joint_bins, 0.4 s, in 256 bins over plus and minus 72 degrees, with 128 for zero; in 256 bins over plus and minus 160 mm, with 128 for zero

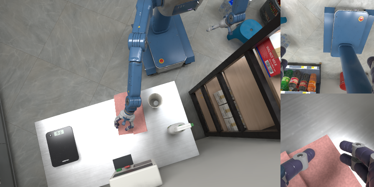R joints 114 26 41 -38 -36 123, 764 -587 50, 45 -46 -76, -61 -78 11, 39, tips 0 -29 146, 12 28 147, -12 28 147. L joints 168 0 140 0 -41 90, 308 225 34, -25 0 -97, 0 -100 0, 126, tips 0 75 145, 12 -74 147, -12 -74 147. Torso joints 664. Camera 832 -490 1396, -17 5 -98, 29 96 0

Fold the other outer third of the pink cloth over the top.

127 137 128 163 139 71 80 128 128 128 128 128 128 128 128 128 128 129 128 126 128 129 255 128 128 128 128 128 128 128 128 128 128
